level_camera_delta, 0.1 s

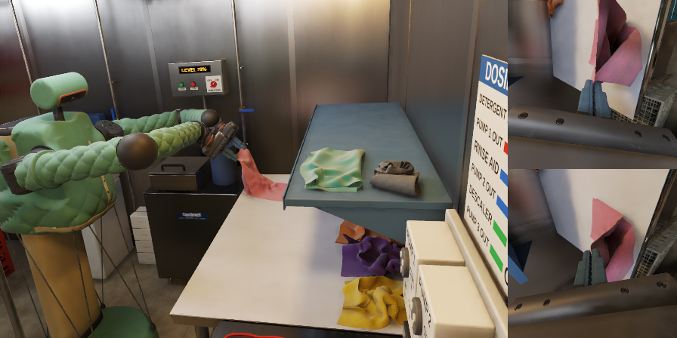R -124 558 1684, 76 64 5, -64 77 -4, 2. L -94 560 1827, 69 64 -34, -57 77 29, 2. Base. Camera 1646, -3 34 94, 100 8 0

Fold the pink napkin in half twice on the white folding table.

R487507502500500502499 L487506504500500502498 B500500500
